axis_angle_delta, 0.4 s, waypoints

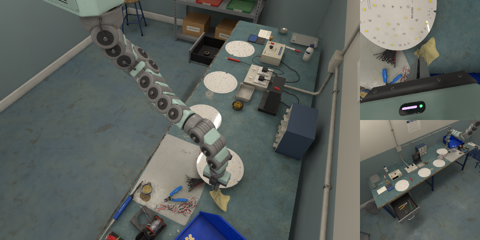R 691 -34 871, 6 0 -100, 99 9 6, 3. Base. Camera 847 -532 1939, -38 53 -76, 81 58 0

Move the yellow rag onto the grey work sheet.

position: -2.0 0.6 7.3; rotation: -0.01 1.00 0.08 0.7; gripper: 0.6
base: 0.0 0.0 0.0
